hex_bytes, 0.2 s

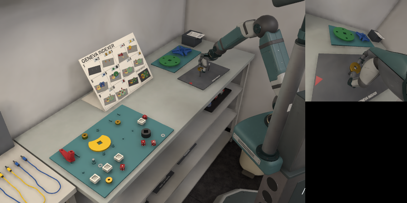R 287 904 1522, -21 98 -5, -14 2 99, 18, tips 17 25 107, 17 70 107, 6 45 62. Base. Camera 960, 0 60 80, 100 1 0

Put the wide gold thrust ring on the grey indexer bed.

7F5800834800800800F80800800800800800800800800800800800800
